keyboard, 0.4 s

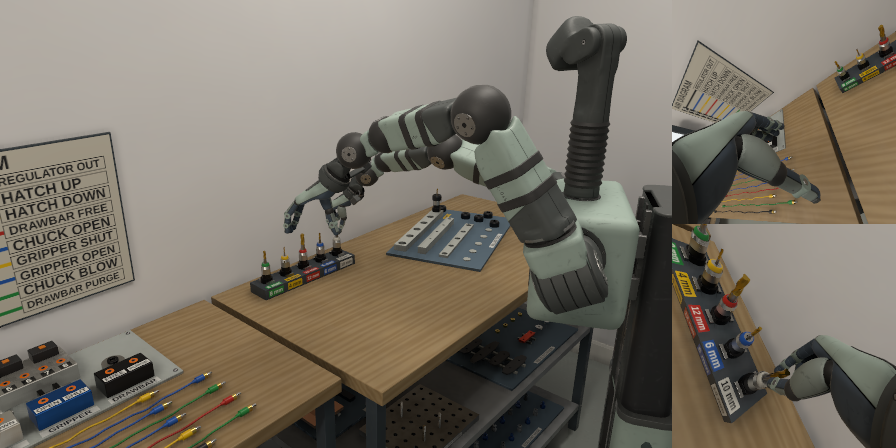R -14 606 1590, 1 100 0, -91 1 41, 1, tips 12 29 105, 13 49 106, 6 37 54, -8 36 48. L -58 424 1118, 0 100 0, 94 0 -33, 81, tips 13 10 103, 18 -89 104, 3 -89 105, -11 -90 102. Base. Camera 1579, -1 35 94, 100 3 0

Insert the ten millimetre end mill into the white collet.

R> z4 thumb 0 -4 2 index -1 4 0
